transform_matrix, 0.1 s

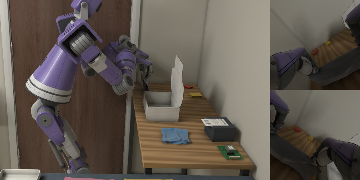R 472 66 139, 17 -3 -98, 97 -17 17, 0, tips 15 37 126, 21 51 126, 5 49 126, -12 47 122. L 506 237 139, 17 -2 -98, -98 10 -18, 0, tips 14 -46 123, 21 -50 125, 4 -48 124, -13 -47 122. Base. Camera -145 -1826 748, 26 91 -33, 96 -26 6
right matrix: 0.177 0.969 0.171 0.472 0.984 -0.174 -0.035 0.066 -0.004 0.174 -0.985 0.139; gripper: 0.000; thumb: 0.015 0.037 0.126; index: 0.021 0.051 0.126; middle: 0.005 0.049 0.126; ring: -0.012 0.047 0.122
left matrix: -0.106 -0.979 0.175 0.506 -0.994 0.104 -0.022 0.237 0.003 -0.176 -0.984 0.139; gripper: 0.000; thumb: 0.014 -0.046 0.123; index: 0.021 -0.050 0.125; middle: 0.004 -0.048 0.124; ring: -0.013 -0.047 0.122
base: 0.000 0.000 0.000

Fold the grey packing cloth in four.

right matrix: 0.177 0.966 0.190 0.466 0.984 -0.173 -0.036 0.068 -0.001 0.193 -0.981 0.142; thumb: 0.017 0.060 0.117; index: 0.020 0.038 0.121; middle: 0.005 0.043 0.123; ring: -0.012 0.048 0.122
left matrix: -0.106 -0.975 0.194 0.500 -0.994 0.104 -0.023 0.238 0.002 -0.195 -0.981 0.147; thumb: 0.017 -0.061 0.117; index: 0.020 -0.039 0.121; middle: 0.005 -0.045 0.122; ring: -0.013 -0.048 0.122
